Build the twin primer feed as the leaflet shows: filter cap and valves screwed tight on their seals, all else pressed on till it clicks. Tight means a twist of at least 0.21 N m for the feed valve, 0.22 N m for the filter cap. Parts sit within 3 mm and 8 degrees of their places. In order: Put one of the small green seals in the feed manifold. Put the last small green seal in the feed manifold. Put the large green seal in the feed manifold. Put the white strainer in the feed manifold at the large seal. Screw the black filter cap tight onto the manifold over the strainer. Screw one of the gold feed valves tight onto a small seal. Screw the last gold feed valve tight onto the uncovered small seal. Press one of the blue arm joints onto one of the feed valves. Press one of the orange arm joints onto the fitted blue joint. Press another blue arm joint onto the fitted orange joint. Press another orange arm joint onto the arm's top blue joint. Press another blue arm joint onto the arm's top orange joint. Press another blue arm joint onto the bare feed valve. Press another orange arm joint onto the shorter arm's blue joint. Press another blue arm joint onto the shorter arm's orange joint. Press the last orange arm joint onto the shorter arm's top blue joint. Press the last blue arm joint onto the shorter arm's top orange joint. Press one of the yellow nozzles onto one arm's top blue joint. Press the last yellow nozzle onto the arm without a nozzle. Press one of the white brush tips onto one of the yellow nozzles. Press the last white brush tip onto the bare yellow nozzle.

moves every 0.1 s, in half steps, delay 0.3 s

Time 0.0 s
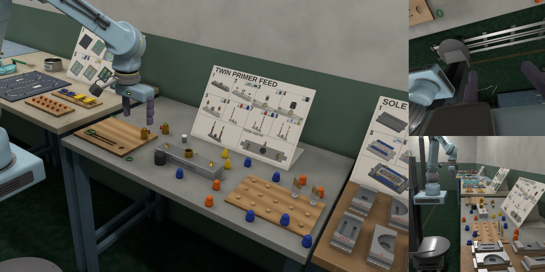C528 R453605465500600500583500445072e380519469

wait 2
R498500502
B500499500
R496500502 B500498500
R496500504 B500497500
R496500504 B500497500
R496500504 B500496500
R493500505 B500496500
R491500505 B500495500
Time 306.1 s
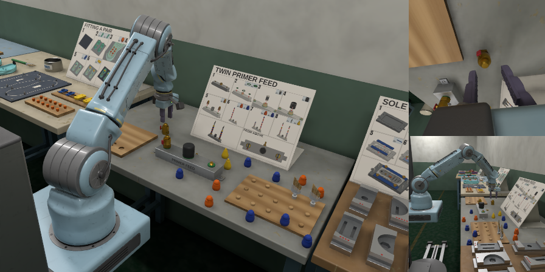C528 R470652555500600499550500586040e466554488

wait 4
R500504500
R500510500
R500516500500498502500
R500518500
R500520500
R498522500502500500500
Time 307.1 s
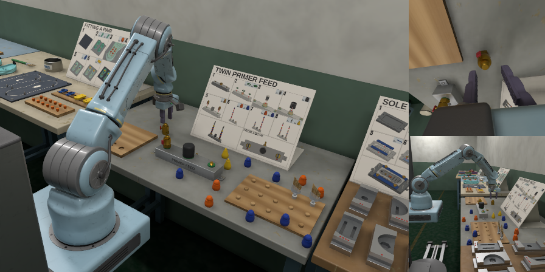C528 R470653555500600499550500587040e466555489

R500524500
R502522500
R500524500
R500524500
R500522500
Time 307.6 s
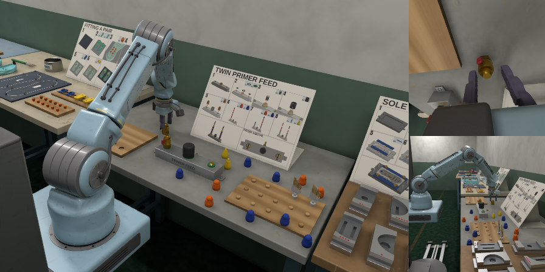C528 R470659555499600500550500587040e467558490

R500518500
R500514500
R500512500
hold
hold
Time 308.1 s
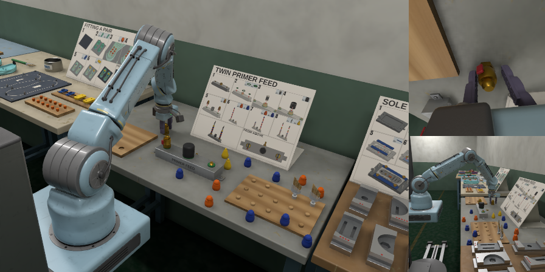C528 R469665555499600500550500587040e468561492

hold
R500500500500500500492
hold
hold
hold
R500500500500500500486
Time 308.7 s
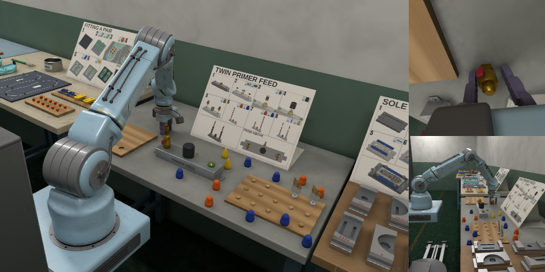C528 R469666555499600500550500587040e468562493

hold
hold
hold
hold
hold
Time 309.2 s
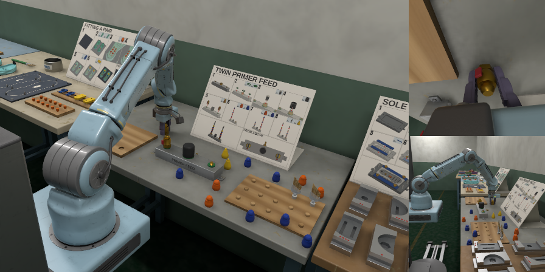C528 R470666555499600500550500587028e468562493

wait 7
R500488500
R500474500
R500458502
R502448502
R502432502500498500500
R504424498500494500500
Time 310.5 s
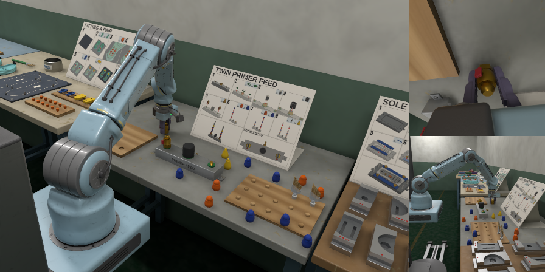C528 R469662555499600500550500587028e468559491

R511426485500484500500
R523440470500472500500
R536464453500466500500
R544484440498464500500
R548496432498464500500
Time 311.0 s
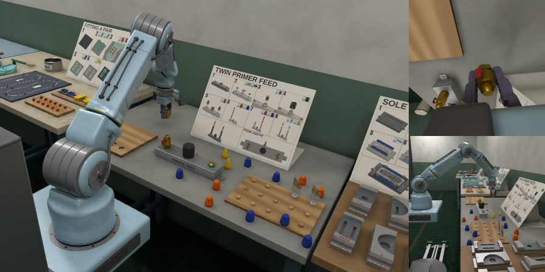C528 R471644554500600500542500591028e468549483

R548498432500466500500
R548498432500466500500
R548498432500464500500
R546498434500464500500
R546498434500466500500
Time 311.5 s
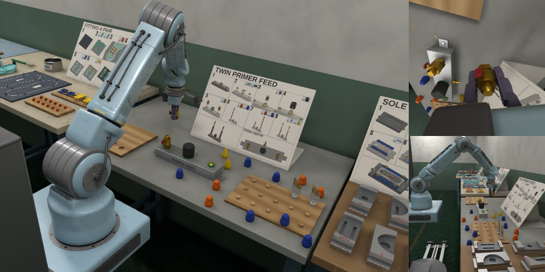C528 R484641537500600500510500600028e478541470

R546498436500466500500
R546500436500466502500
R548500434500464502500
R548498436500466500500
R546498436500466500500
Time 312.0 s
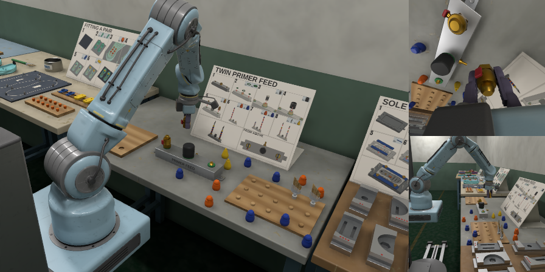C528 R495641521500600500479500598028e484537459

R546500434500466500500
R546500434500466500500
R544500436500466500500
R544508436498468500500
R539518443500474500500
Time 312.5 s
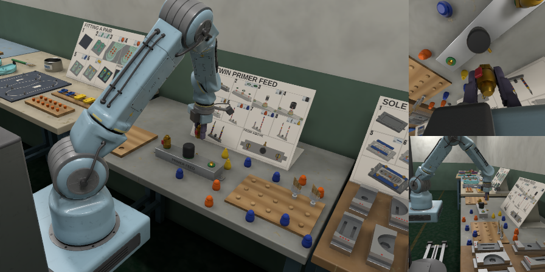C528 R510641501500600500446500584028e493534442

R525534464500486500500
R511544485
R502542498
R500530500
R500514500
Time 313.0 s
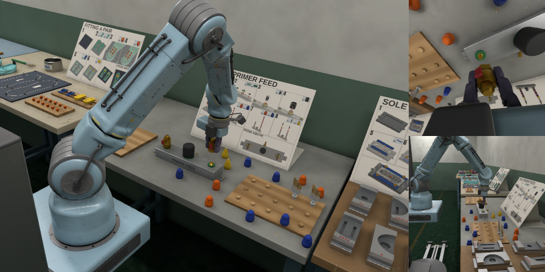C528 R519645488500600500429500570028e498536434

R500504500
hold
hold
hold
hold
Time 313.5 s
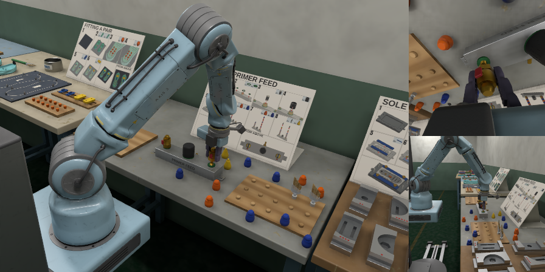C528 R519652488500600500429500570028e501539437

hold
R500500500
R498504498
R498508496
R498510498
R500508500
R500506500
R500504500
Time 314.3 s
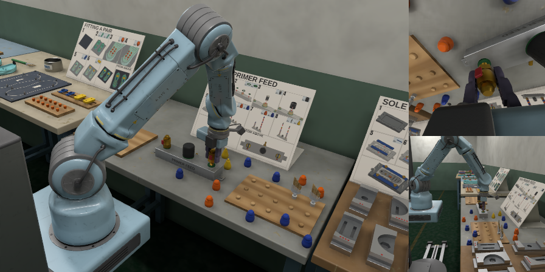C528 R519653487500600500429500570028e501539437

R500504500
R500504500
R500504500
R500504500
R500500500
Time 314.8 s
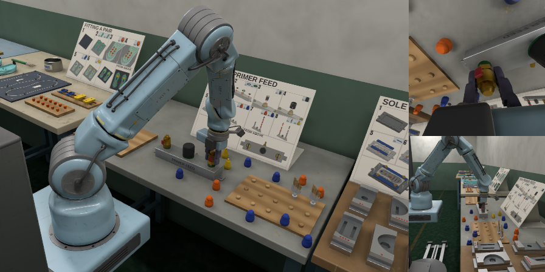C528 R519654487500600500429500570028e502541438

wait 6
R500500498500512500500
R498500498500526500500
R498500498500536500500
R498502498500538500500
R498502498500538500500
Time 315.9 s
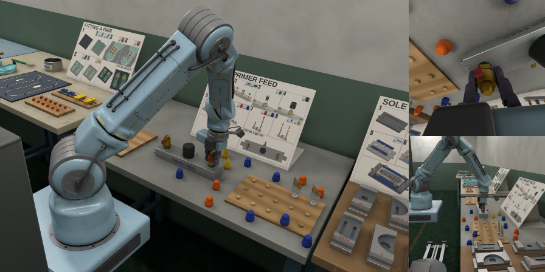C528 R519655487500600500431500572028e502540438

R496502498500538500500
R498502498500530500500
R498502498500520500500
R500500500500514500500
R500502500500512500500
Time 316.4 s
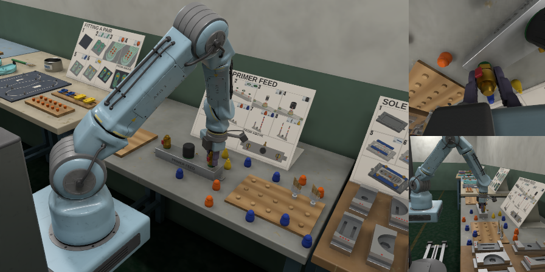C528 R518655486500600500462500593028e499539440

R500502500500512500500
R500502500500514500500
R498500500500522500500
R498500500500530500500
R496502500500536500500
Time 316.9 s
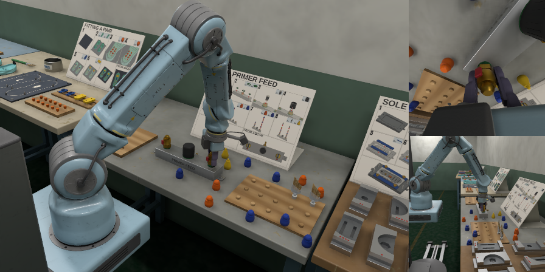C528 R517655486500600500473500596028e498538441

R496502500500538500500
R496502500500536500500
R496500500500536500500
R496500500500538500500
R496502502500538500500
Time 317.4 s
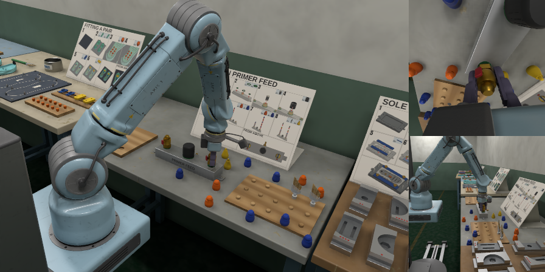C528 R516655486500600500502500600028e495537443

R496502502500538500500
R496502502500538500500
R498500502500538500500
R498500502500538500500
R498502502500538500500
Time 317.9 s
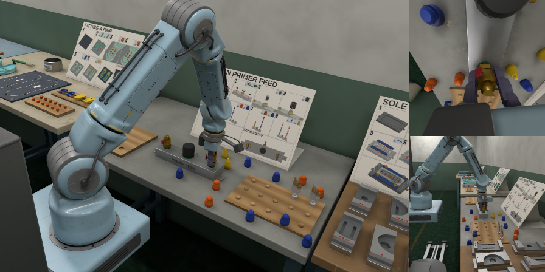C528 R515655486500600500539500592028e492536447

R498502502500538500500
R498500502500530500500
R500500502500520500500
R500502502500514500500
R500502500500512500500
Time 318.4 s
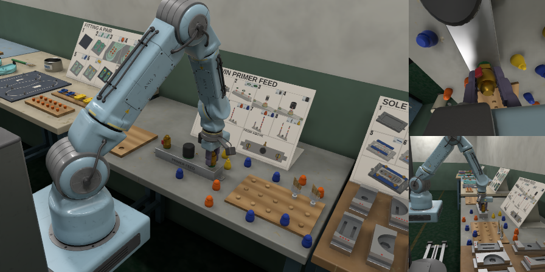C528 R514655487500600500569500573028e489535450

R500502500500512500500
R500500500500512500500
R500500502500520500500
R500502502500530500500
R500502504500536500500
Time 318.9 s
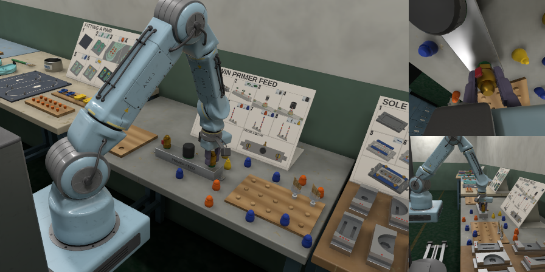C528 R514655487500600500577500564028e488535451

R500502504500538500500
R500500504500538500500
R500500504500538500500
R500502504500538500500
R500502504500536500500
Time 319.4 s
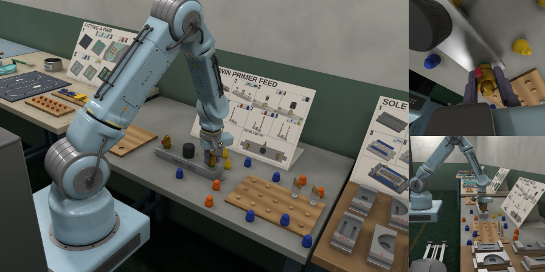C528 R513655488500600500593500537028e485535454

R500502504500536500500
R502502504500538500500
R502502504500538500500
R502502504500538500500
R502502504500538500500
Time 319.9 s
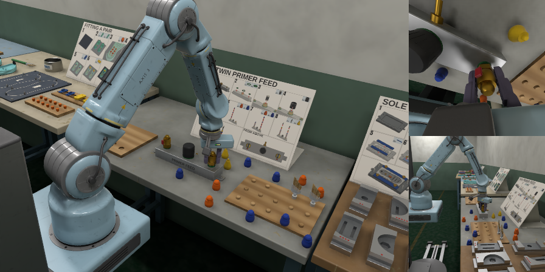C528 R513655489500600500600500506028e483535457

R502500504500538500500
R502500504500538500500
R504502504500538500500
R504502504500536500500
R504500504500536500500
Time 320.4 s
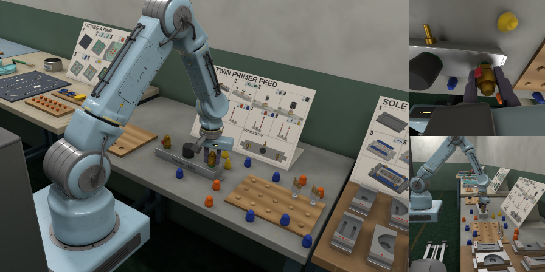C528 R513655490500600500594500467028e479535461

R504500504500538500500
R504502504500538500500
R504502502500526500500
hold
hold
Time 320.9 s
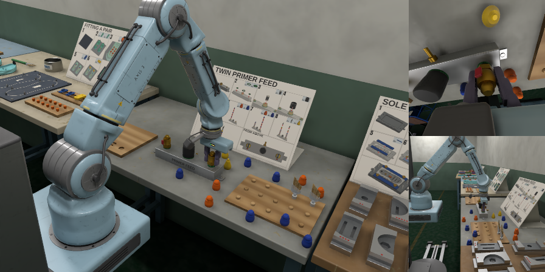C528 R513655491500600500577500436028e477536464

hold
R502502500500510500500
R504502502500526500500
R504502502500534500500
R506500503500536500500
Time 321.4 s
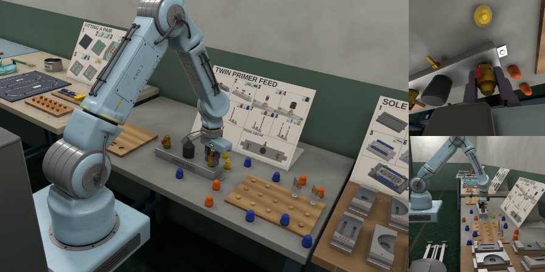C528 R513655492500600500571500430028e476536464

R506502503500538500500
R506502503500538500500
R506502503500536500500
R506500503500538500500
R506500501500538500500
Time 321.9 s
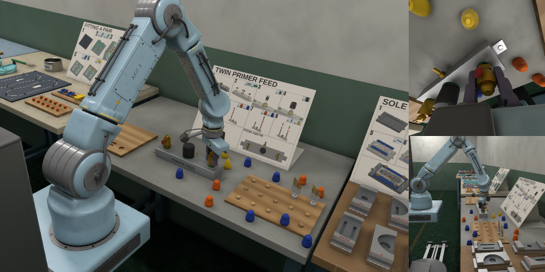C528 R514655492500600500543500410028e474538468

R506502501500536500500
R506502501500536500500
R506502501500536500500
R506500501500538500500
R506502501500538500500
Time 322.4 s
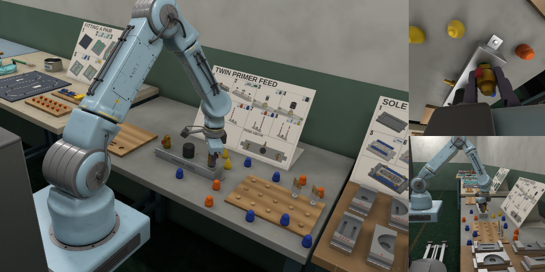C528 R515655493500600500513500401028e472539470

R506502499500536500500
R506500499500536500500
R506500499500538500500
R506502499500538500500
R506502499500538500500
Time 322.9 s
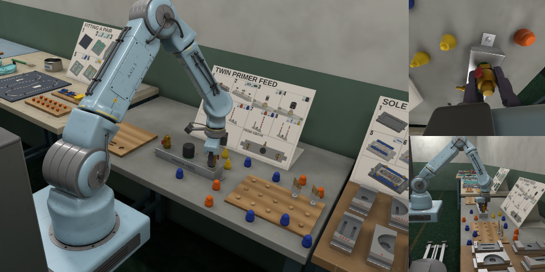C528 R517655493500600500477500403028e470540474

R506502499500536500500
R504502496500536500500
R504500496500538500500
R504502496500538500500
R504502496500538500500
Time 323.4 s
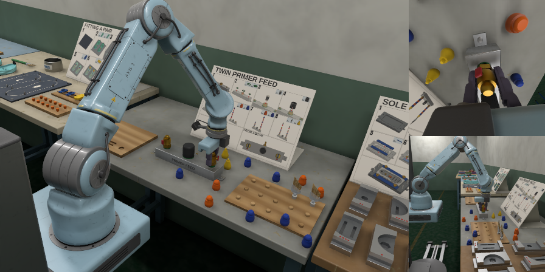C528 R518655492500600500442500419028e467542477

R504502496500536500500
R504502496500536500500
R504500496500538500500
R504502496500538500500
R502502496500538500500
